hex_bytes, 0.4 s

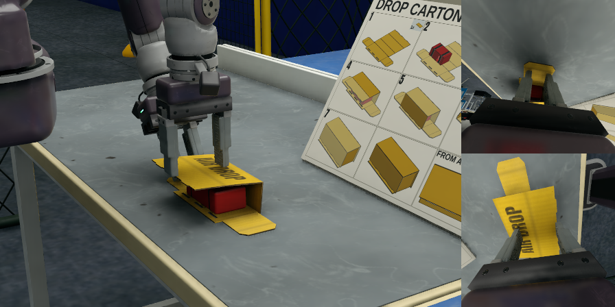R -60 346 1037, -1 100 0, -89 -1 -46, 68. L -80 397 1144, 24 86 -44, 88 -1 48, 27. Base. Camera 416, -1 31 95, 100 3 0

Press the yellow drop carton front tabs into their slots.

8086ED8077FA805804000800800800800800800B7D800800800
